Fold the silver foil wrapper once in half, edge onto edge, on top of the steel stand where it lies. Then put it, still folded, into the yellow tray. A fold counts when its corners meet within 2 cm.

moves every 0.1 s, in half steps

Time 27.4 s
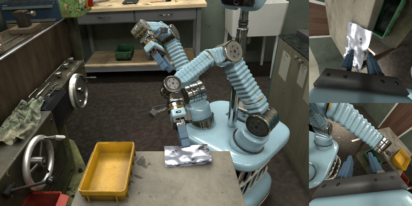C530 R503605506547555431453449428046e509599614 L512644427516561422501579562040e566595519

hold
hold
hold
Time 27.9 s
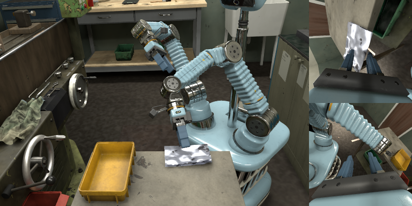C530 R503605506547555431453449428046e510599614 L512644427516561422501579562032e566596519

hold
hold
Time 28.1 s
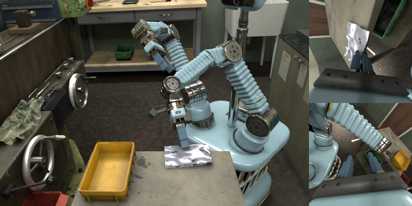C530 R503605506547555431453449428046e510599614 L512644427516561422501579562004e566596519

hold
R498500499
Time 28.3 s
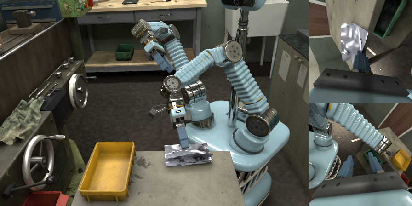C530 R503605506547555431453449428046e510599614 L512644427516560422501579561002e566595519

L500500500
L499478502501504498500e505500509
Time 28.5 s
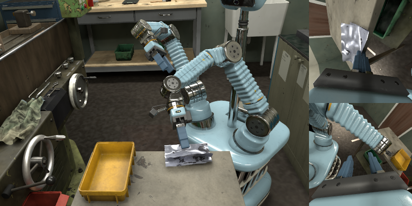C530 R503605506547555431453449428046e509599614 L512644427516560422501579561002e566596519

L499452502501510498500e509500517
L495424504501516498500e522492514
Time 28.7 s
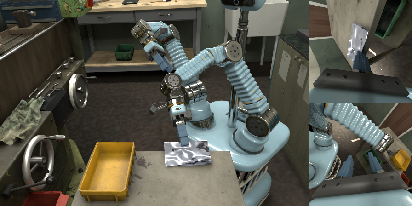C530 R503605506547555431453449428046e509599614 L512640427514561422503579562002e567596521

L490414500501522498500
L477420490501528498500
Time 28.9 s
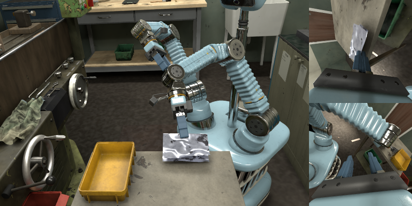C530 R503605506547555431453449428046e509599614 L511631427508561421508578562002e570594520

L466436481501534498500
L456454476501538498500
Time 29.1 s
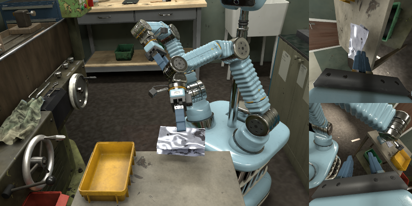C530 R503605506547555431453449428046e509599614 L508624425500562421516578561002e574591516

L451468475501540498500
L450476474501540498500
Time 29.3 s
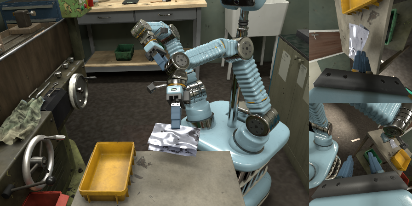C530 R503605506547555431453449428046e509599614 L503620423489562423525577559002e576589511

L448480472501540498500
L448486472501540498500
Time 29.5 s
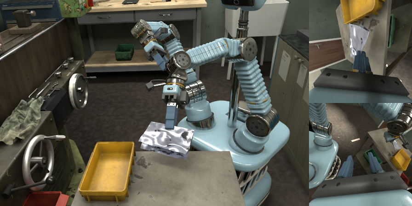C530 R503605506547555431453449428046e509599614 L498618420480563425533576555002e577588506

L448490472503540500500
L450494474503542500500
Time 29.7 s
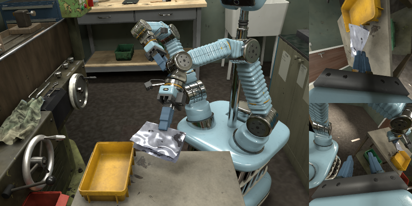C530 R503605506547555431453449428046e510599614 L492617417470564429541576551002e578587500

L450498474503542500500
L450500476501540498500
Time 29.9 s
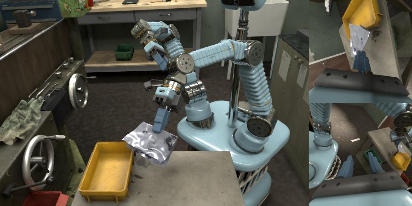C530 R503605506547555431453449428046e510599614 L487617415461565435549575545002e578587494

L450500476501540498500
L452502478503540500500
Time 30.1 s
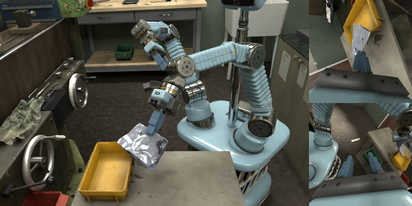C530 R503605506547555431453449428046e510599614 L482617412453565441555574538002e578587488

L453502479503540500500
L452502480503540500500
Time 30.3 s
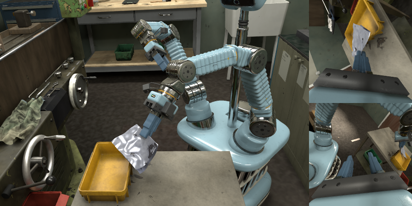C530 R503605506547555431453449428046e510599614 L478617410446566448560573531002e577588481

L452502480501542498500
L452502478501542498500
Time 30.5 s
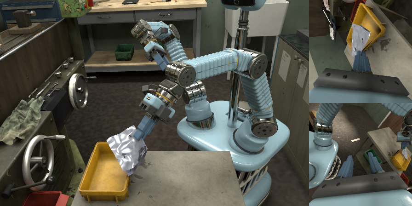C530 R503605506547555431453449428046e510599614 L473617408440567457565573523002e575591475

L453502479503540500500
L453504479503540500500
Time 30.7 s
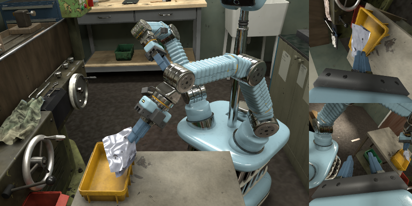C530 R503605506547555431453449428046e510599614 L468617405435568466568572514002e571594469

L452504480503540500500
L456504481503538500500
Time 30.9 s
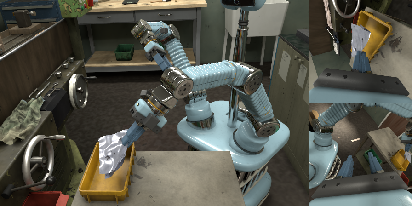C530 R503605506547555431453449428046e510599614 L463618403431568476570572505002e566600462

L464504485503532500500
L479502491501520498500
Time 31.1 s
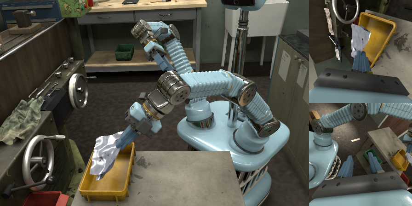C530 R503605506547555431453449428046e510599614 L460618401429569485570571498002e560608455

hold
hold
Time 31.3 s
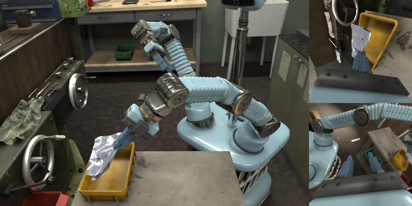C530 R503605506547555431453449428046e509599614 L459618401429569487570571495002e557612453

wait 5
L500498503
hold
